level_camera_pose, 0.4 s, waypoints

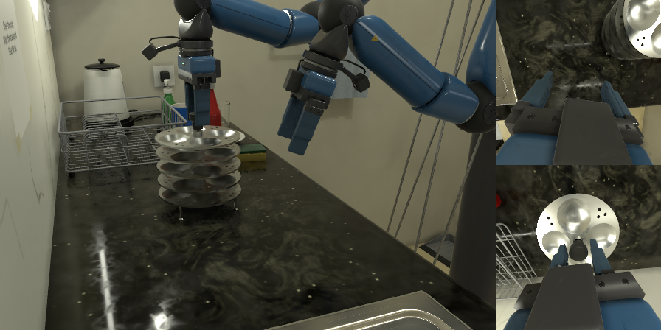R -102 207 908, 0 100 0, 41 0 -91, 44. L 78 218 781, -34 94 -3, -10 0 99, 94. Base. Camera 403, 0 32 95, 100 0 0
R474552477500600500541500409044 L519554445466594497490500599094 B500500500

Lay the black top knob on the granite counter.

R474553477500600500502500400044 L519555445
